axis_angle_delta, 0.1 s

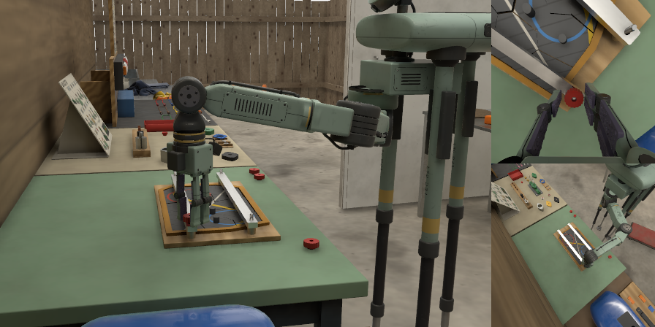R 756 323 63, 0 0 -100, -60 80 0, 40. Base. Camera 864 1446 428, -19 -96 -22, -98 19 0

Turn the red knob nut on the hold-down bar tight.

position: 0.0 0.1 0.0; rotation: 0.00 0.00 1.00 27.5
base: 0.0 0.0 0.0
